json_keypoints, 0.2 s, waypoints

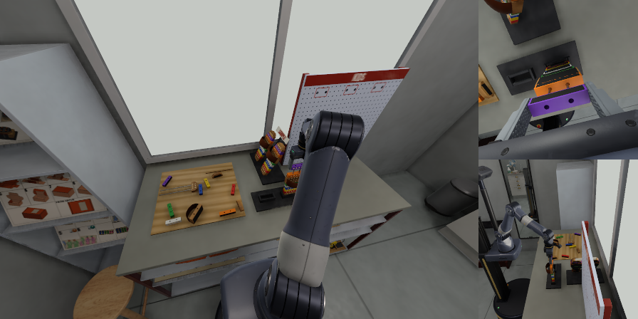R 524 -276 265, 0 0 -100, 0 -100 0, 81. Base. Head -12 43. Camera 23 136 843, 72 -15 -68, -20 -98 0
{"arm": {"points": [524.0, -275.8, 385.1, 523.6, -225.2, 265.1, 523.9, -326.2, 265.0]}, "base": [0.0, 0.0, 0.000], "head": [-0.205, 0.749]}

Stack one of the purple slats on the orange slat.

{"arm": {"points": [523.2, -276.7, 377.4, 523.2, -231.7, 257.5, 523.4, -321.6, 257.4]}}
